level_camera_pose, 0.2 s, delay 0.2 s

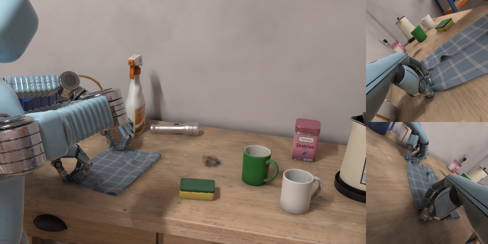R -284 746 1373, 4 100 3, 85 -5 52, 8, tips 16 73 127, 25 97 127, 6 98 127, -11 99 122, -28 101 106. L -181 746 1584, 5 100 -1, -96 5 28, 5, tips 16 -76 126, 25 -99 127, 7 -97 127, -11 -97 123, -28 -100 106. Camera 1643, 2 38 92, 100 -5 0
R429686593504600503585495552008t500500500i500500500m500500500r500500500l500500500 L455686646505600499404505528005t500500500i500500500m500500500r500500500l500500500

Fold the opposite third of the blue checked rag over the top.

R430687594505600503585495552000t500506500i500492500m500494500r500492500l501492500 L455687646505600499404505528000t500493499i500508501m500507500r500507500l501507500
